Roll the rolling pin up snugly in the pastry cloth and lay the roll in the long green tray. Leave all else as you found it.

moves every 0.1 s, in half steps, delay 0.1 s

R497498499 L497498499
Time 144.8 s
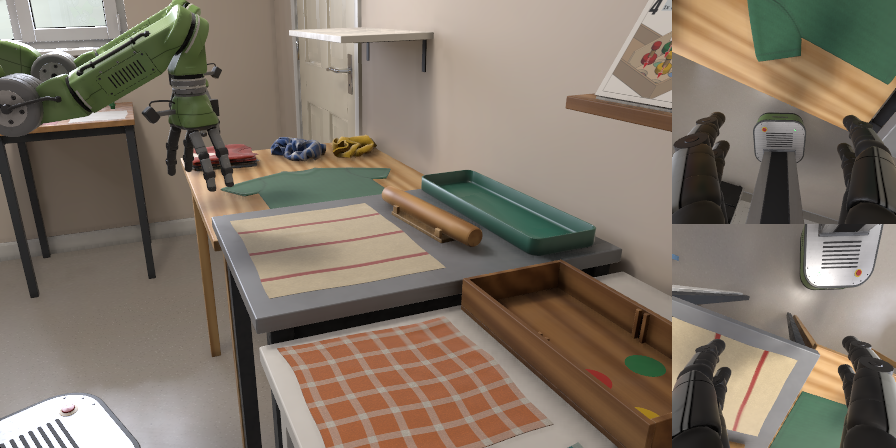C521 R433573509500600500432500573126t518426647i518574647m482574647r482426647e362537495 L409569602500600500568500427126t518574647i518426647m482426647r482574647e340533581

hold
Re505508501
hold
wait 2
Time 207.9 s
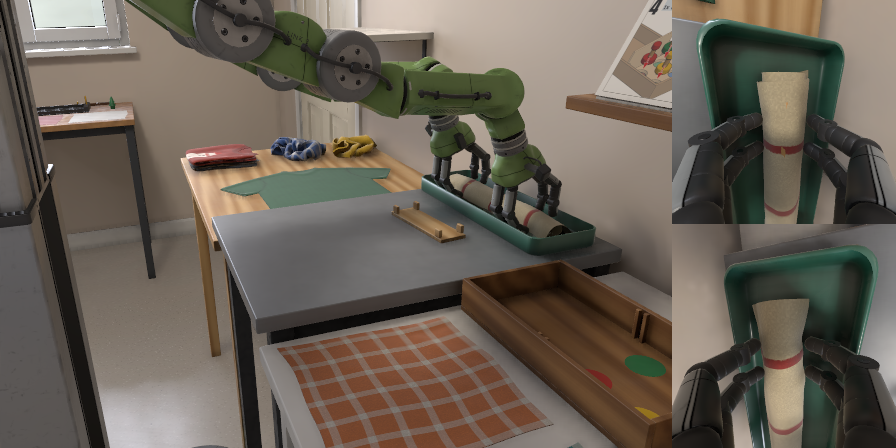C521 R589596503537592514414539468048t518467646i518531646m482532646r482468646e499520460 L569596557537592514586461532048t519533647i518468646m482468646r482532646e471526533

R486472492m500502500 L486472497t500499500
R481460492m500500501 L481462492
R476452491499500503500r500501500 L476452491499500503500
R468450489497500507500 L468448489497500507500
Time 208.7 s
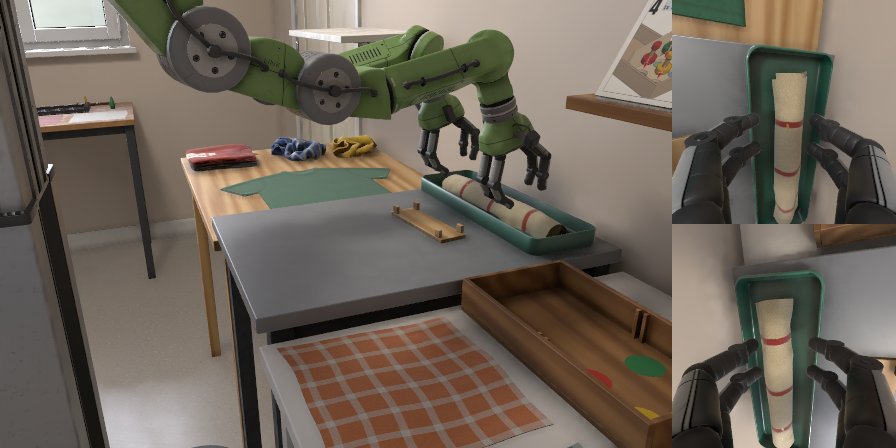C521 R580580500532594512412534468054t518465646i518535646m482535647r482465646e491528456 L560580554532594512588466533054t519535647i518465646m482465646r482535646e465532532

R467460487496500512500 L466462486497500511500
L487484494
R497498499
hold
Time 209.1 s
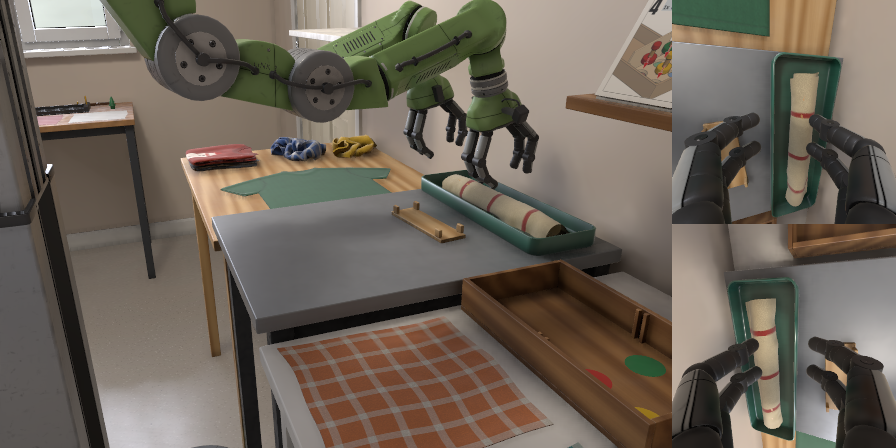C521 R572572497525596510410527467054t518465646i518535646m482535647r482465646e489526456 L553571551525596510590473534054t519535647i518465646m482465646r482535646e464531531

hold
hold
hold
hold
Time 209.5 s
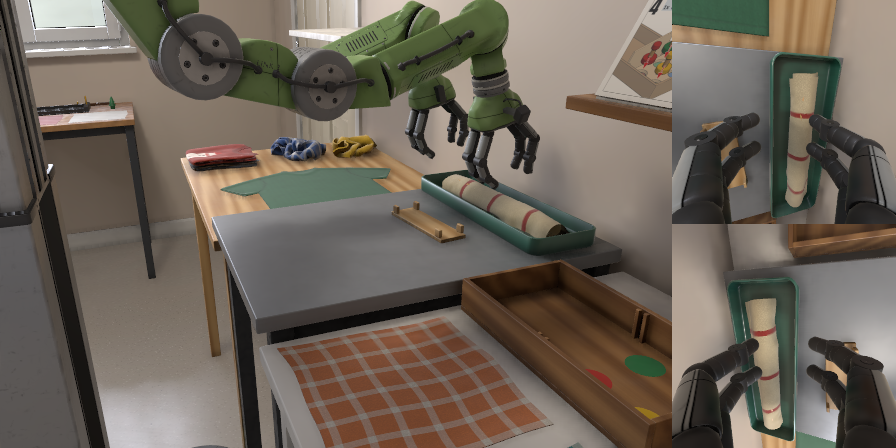C521 R573572497524597509409526467054t518465646i518535646m482535647r482465646e490526456 L553572551524597509590474534054t519535647i518465646m482465646r482535646e464531531

hold
hold
hold
hold
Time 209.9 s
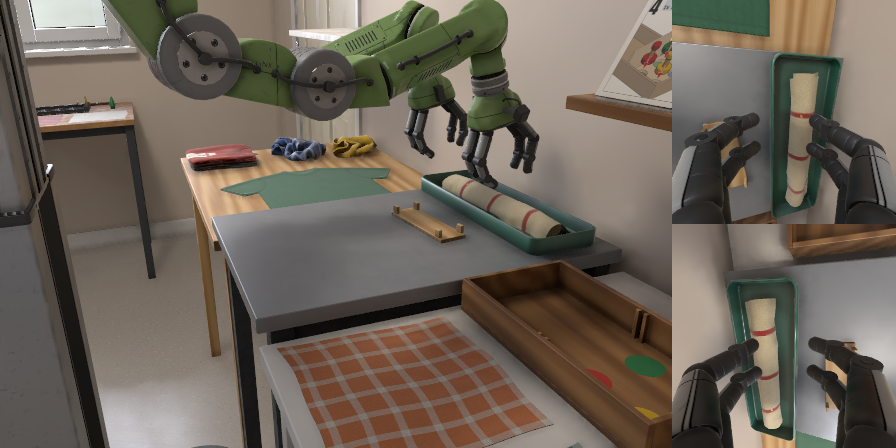C521 R573572497525596509409526467054t518465646i518535646m482535647r482465646e490526456 L553572551524597509590474534054t519535647i518465646m482465646r482535646e464531531

hold
hold
hold
hold
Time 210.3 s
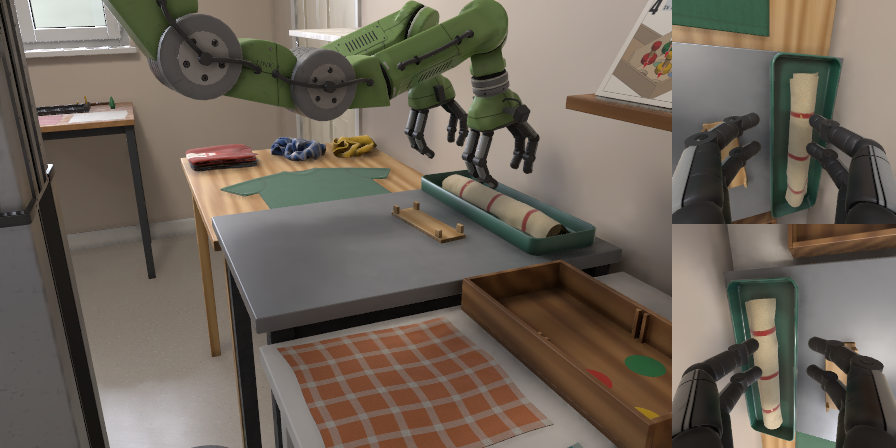C521 R573572497525596509409526467054t518465646i518535646m482535647r482465646e490526456 L553572551524597509590474534054t519535647i518465646m482465646r482535646e464531531

L497498499
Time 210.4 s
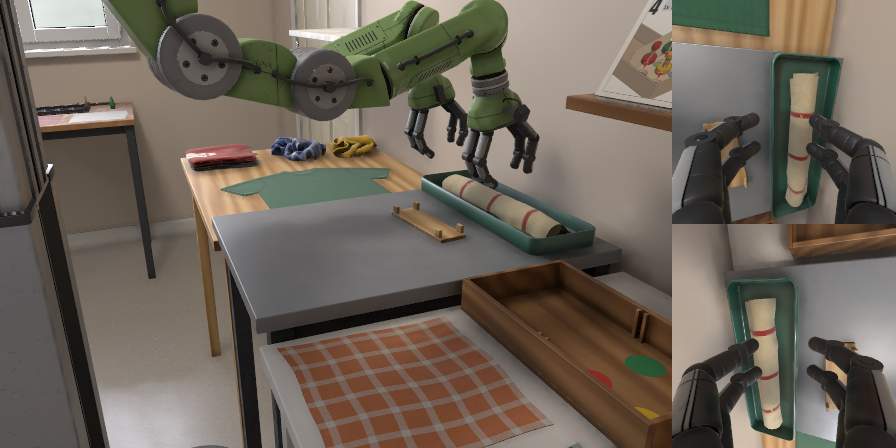C521 R573572497525596509409526467054t518465646i518535646m482535647r482465646e490526456 L553572551524597509590474534054t519535647i518465646m482465646r482535646e464531531

done
